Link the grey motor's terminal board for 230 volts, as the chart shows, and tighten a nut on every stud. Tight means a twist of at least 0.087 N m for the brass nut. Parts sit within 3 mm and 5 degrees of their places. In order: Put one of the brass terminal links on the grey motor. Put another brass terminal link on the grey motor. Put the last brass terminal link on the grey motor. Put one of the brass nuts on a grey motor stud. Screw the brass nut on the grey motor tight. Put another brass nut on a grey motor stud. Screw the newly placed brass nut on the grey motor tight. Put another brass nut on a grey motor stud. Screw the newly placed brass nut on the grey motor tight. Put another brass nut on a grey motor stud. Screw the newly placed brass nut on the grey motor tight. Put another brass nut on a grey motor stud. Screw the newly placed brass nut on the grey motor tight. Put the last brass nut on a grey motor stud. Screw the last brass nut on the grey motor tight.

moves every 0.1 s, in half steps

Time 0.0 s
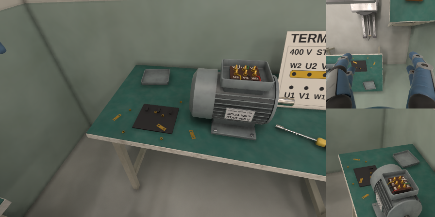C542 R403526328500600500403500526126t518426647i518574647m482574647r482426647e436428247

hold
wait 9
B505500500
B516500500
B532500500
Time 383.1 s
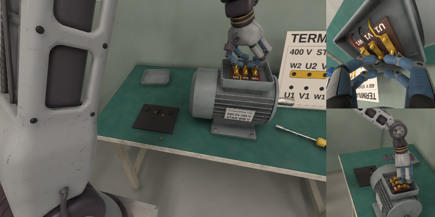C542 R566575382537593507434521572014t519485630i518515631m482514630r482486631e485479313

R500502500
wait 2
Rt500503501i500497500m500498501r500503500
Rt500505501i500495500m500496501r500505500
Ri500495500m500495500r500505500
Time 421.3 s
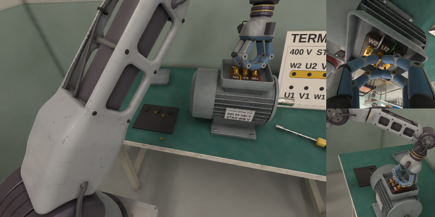C542 R564575374490593466596519522005t519490630i518510630m482506629r482494630e505499329

R498502499500504500500
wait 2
Ri500496498m500497499r500503499
Rt500501500i500498500m500499500r500501500
Rt500499500i500501500m500501500r500499500
hold
Rt500498500i500501500m500501499
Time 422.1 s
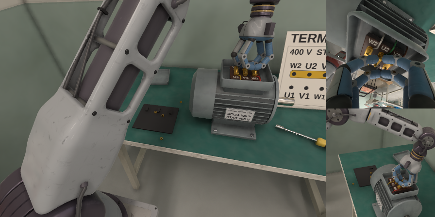C542 R564575374489593466596519521007t519488630i518511630m482508629r482493630e505499329

Rt500498500i500502501m500501500r500499500
Rt500497500i500504501m500503500r500497500
Ri500505501m500503500r500496500
Ri500506501
hold
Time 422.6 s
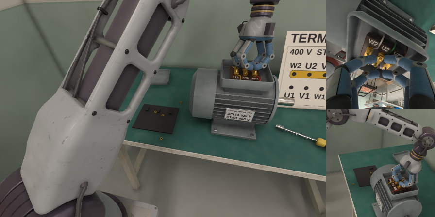C542 R564575374489593466596519522013t519486630i518515630m482511629r482489630e505499329

R501500498i500504501
R503496499500494500500
R504492500500484500500i500503501
R505494503500462500500i500500501m500502500r500498500
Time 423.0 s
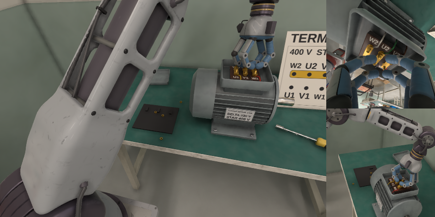C542 R565574374492593465594519530017t519485630i518518631m482511630r482489630e505499329

R506498506498438499500i500497500m500503501r500497500
R507500508498418499500
R508500511498408499500m500502501r500498501
R508498511498404499500
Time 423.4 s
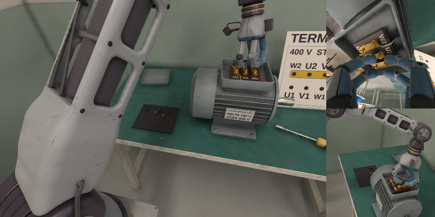C542 R567574376514593466559519578014t519485630i518515631m482514630r482486630e499494328

R505500512498404499500
R501500512498404499500
R497498514500404500500
R495498513500404500500
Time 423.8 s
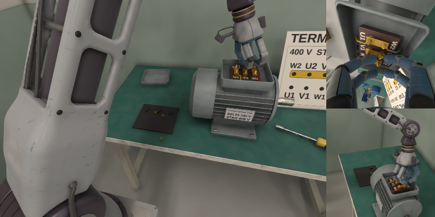C542 R568574379534593483493520598013t519485630i518515631m482514631r482486631e490485322

R496498512498404499500
R495498509498412499500
R494500506500426500500
R495504504500452500500
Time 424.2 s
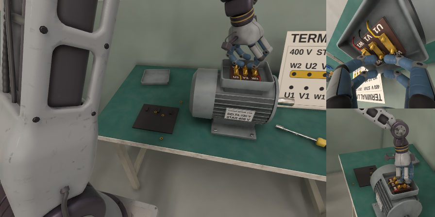C542 R567574381538592505439521577013t519485630i518515631m482514631r482486631e486479314

R499508502500474500500
hold
hold
hold
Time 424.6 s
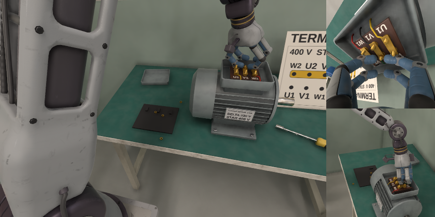C542 R567575381537592507434521572013t519485630i518515631m482514631r482486631e485479313

R499500502t500502500i500498500m500498500r500502500
R498500504t500505500i500495500m500495500r500505500
Rr500505500
R499500502t500504500i500495500m500495500r500505500
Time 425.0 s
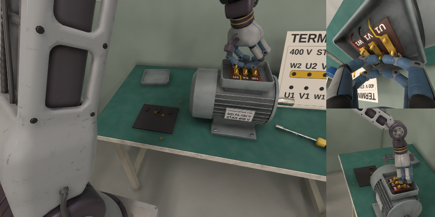C542 R567575382537592507434521572005t519489631i518511631m482510631r482490631e485479313

Rt500499500i500495500m500495500r500505500
Ri500500499m500495500r500505500
Rt499502498i500496498m500497498r500503498
Rt500508495i500490493m500491493r500509493
Rt500512493i500484490m500486489r500515489
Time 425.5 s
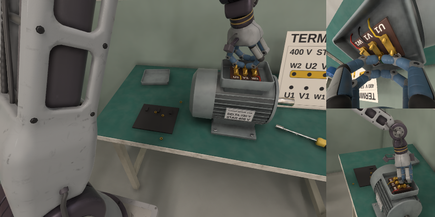C542 R566575382537592507434521572005t518489630i518510630m482506630r482494630e485479313

Rt500512492i500482488m500485489r500515489
Rt500513492i500481488m500485490r500515490
hold
hold
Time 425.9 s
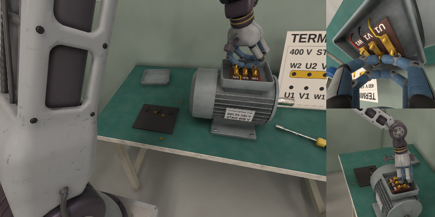C542 R567575382537592507434521572005t519489631i518510631m482505629r482495629e485479313

R501502498500508500500
R501502498500518500500
R502502496500528500500
R505502496500534500500
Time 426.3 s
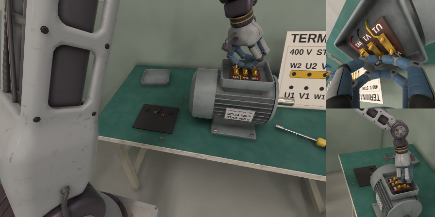C542 R567575382538593503443521580004t519489631i518510631m482505629r482495629e486480315

R503502495500536500500
R503502495501536498500
R503502495501536498500
R503502495500536500500
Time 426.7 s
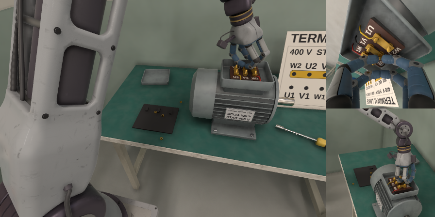C542 R568575380538592493466521592004t519490631i518510631m482505629r482495629e487482318

R503502495500536500500
R502500496500536500500
R500502496500536500500
R500502496502536501500
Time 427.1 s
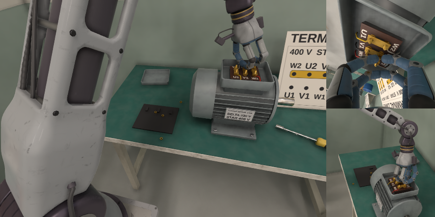C542 R568575379534593484491520598004t519489631i518510631m482505629r482495629e490485321

R501502494502536501500
R501502494500534500500
R500502496500530500500
R499502497500524500500
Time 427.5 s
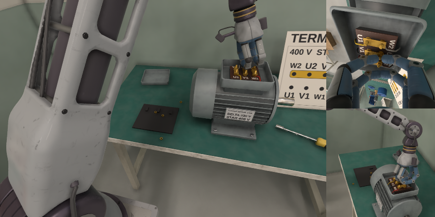C542 R568575378529593477515520597004t519489631i518510631m482505629r482495629e492487324

hold
hold
hold
hold
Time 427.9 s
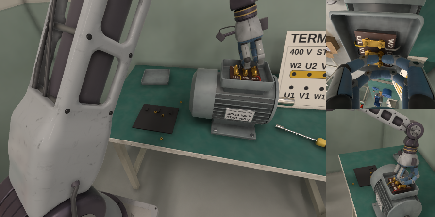C542 R568575378527593475521520596004t519489631i518510631m482505629r482495629e493488325

hold
R498500499501506498500
R499500497500512500500
R499500497500520500500
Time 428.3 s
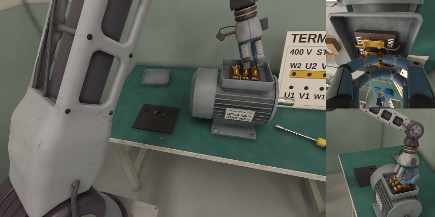C542 R568575377526593474525519595004t519490631i518510631m482505629r482495629e493488325

R497502496500526500500
R497502496500530500500
R497502496500532500500
R498502495500532500500
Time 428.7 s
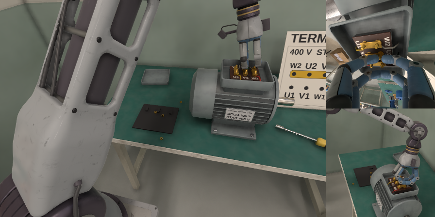C542 R568575376520593469544519588005t519489632i518510631m482505629r482495629e496491327

R498502495500532500500
R497502496500532500500
R497502496500532500500
R498502495500528500500
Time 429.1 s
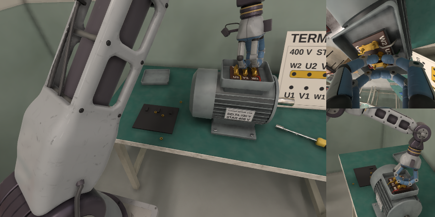C542 R567575376512593466563519575005t519489632i518510631m482505629r482495629e498494329

R498502495500524500500
R500502496500516500500
R499502497500508500500t500514489
hold
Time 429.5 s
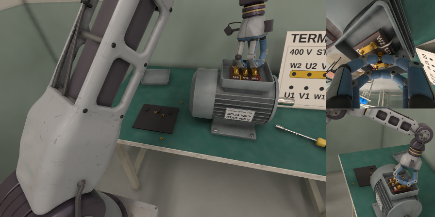C542 R566575375508593465572519566005t519489632i518510631m482505629r482495629e500495329

hold
R501502498
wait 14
Rt499514489i500481489
hold
hold
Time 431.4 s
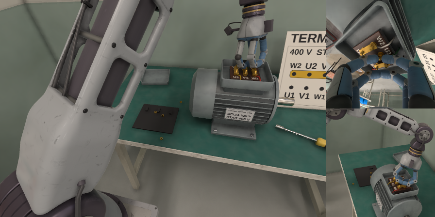C542 R566575375508593465572519566005t519489632i518510631m482505629r482495629e500495329

R500500500500500500500
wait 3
Rt500511491i500486492m500488493r500512493
Rt500504497i500495498m500496498r500504498
Rt500499500i500500501m500499500r500501500
Ri500501500m500501500r500499500
Rt500499500
Rt500498500i500502500m500501499r500499499
Rt500497500i500504500m500503500r500497500
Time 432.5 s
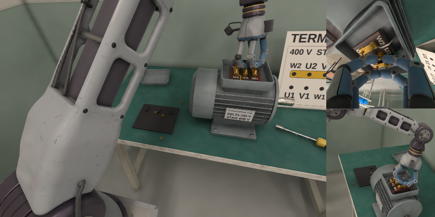C542 R566575375508593465573519566007t518487632i518511631m482507629r482493629e500495329

Rt500497499i500504499m500506500r500494500
Rm500506501r500494501
Rt500500499m500505501
R500500500500498500500
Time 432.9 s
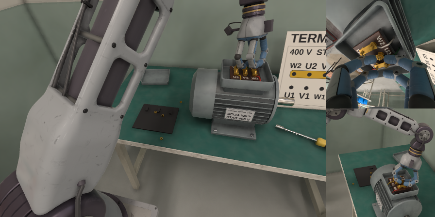C542 R566575375508593465572519566014t518485631i518515630m482513630r482487630e500495329

R500498500500492500500
R500494500500482500500
R503496504500460500500
R503498506500434500500
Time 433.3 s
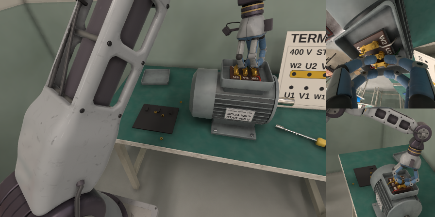C542 R567574376513593466561519577014t518485631i518515630m482514630r482486630e498493328

R502500510500412500500
R500500513500400500500
R497500514500396504500
R497500514500398509500
